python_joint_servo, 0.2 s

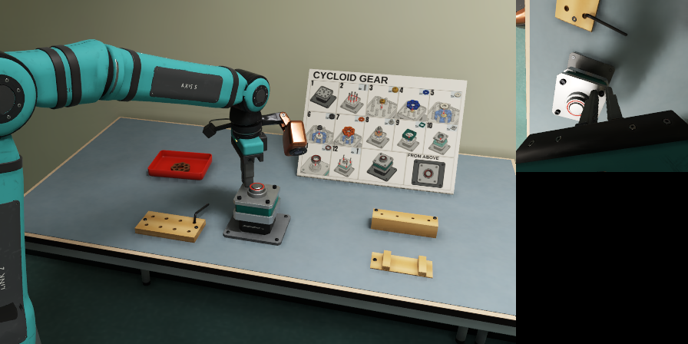R joints 35 5 105 0 69 29, 580 -362 109, 0 0 -100, 90 44 0, 14. Camera -499 -557 749, 86 14 -49, 15 -99 -1
arm.servo_j([0.609, 0.095, 1.836, -0.001, 1.212, 0.507])
arm.gripper.move(0.014)

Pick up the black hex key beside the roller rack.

arm.servo_j([0.609, 0.095, 1.836, 0.000, 1.212, 0.386])
